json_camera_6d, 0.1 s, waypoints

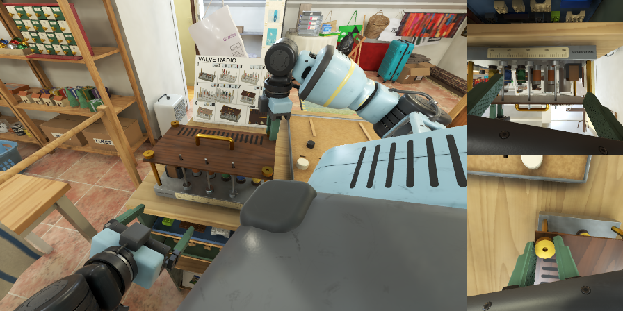R 113 -67 581, 1 77 64, 13 63 -76, 25. L -148 141 413, 21 -21 96, -92 -37 12, 110. Base. Head -55 40. Camera 1327, 0 -77 -64
{"right": {"position": [0.113, -0.067, 0.581], "rotation": [0.992, -0.090, 0.093, 0.129, 0.632, -0.764], "gripper": 0.025}, "left": {"position": [-0.148, 0.141, 0.413], "rotation": [-0.325, 0.907, 0.270, -0.923, -0.366, 0.120], "gripper": 0.110}, "base": [0.000, 0.000, 0.000], "head": [-0.960, 0.697]}

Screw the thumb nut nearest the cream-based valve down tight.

{"right": {"position": [0.113, -0.067, 0.581], "rotation": [0.916, 0.251, -0.312, -0.401, 0.587, -0.704], "gripper": 0.022}, "left": {"position": [-0.149, 0.140, 0.412], "rotation": [-0.325, 0.907, 0.270, -0.923, -0.366, 0.120], "gripper": 0.110}, "base": [0.000, -0.001, 0.000], "head": [-0.946, 0.695]}
